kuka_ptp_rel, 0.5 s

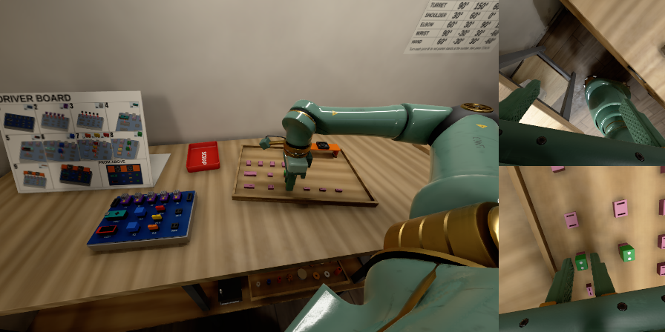R joints 125 83 -114 126 -122 105 -39, 395 -374 36, -1 0 -100, 75 -66 0, 24. L joints 146 64 -107 103 164 -136 91, 452 359 237, 0 0 -100, 0 -100 0, 110. Torso joints 229. Base. Head -38 40. Camera 182 -52 413, 61 -47 -64, -61 -79 0

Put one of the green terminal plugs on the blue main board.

R: PTP_REL {A1 -0.39, A2 0.37, A3 -0.04, A4 0.10, A5 0.12, A6 -0.91, A7 0.19}
R: GRIP(0.2)
